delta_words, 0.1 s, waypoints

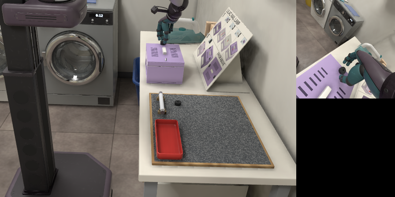R 100 549 1516, 0 100 -1, -32 1 95, 39, tips 15 20 124, 23 74 126, 6 74 125, -10 40 66, -22 39 59. Base. Camera 685, 3 50 86, 100 -5 0

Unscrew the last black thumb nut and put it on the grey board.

R near 2 cw 27 close 1t500500500i500500500m500500499r500500500l500500500 B500500500
